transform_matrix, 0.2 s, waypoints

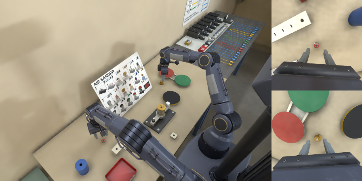R 579 -404 62, 0 0 -100, -65 76 0, 46. L 579 229 64, 0 0 -100, 48 88 0, 48. Base. Camera 89 508 969, 44 -54 -72, -77 -63 -1
right matrix: -0.762 -0.648 0.001 0.579 -0.648 0.762 -0.003 -0.404 0.001 -0.003 -1.000 0.062; gripper: 0.046
left matrix: -0.878 0.478 -0.002 0.579 0.478 0.878 0.000 0.229 0.002 -0.001 -1.000 0.064; gripper: 0.048
base: 0.000 0.000 0.000

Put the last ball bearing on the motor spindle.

right matrix: -0.762 -0.648 0.000 0.579 -0.648 0.762 -0.002 -0.404 0.001 -0.002 -1.000 0.062
left matrix: -0.878 0.478 -0.003 0.577 0.478 0.878 0.001 0.228 0.003 -0.001 -1.000 0.044
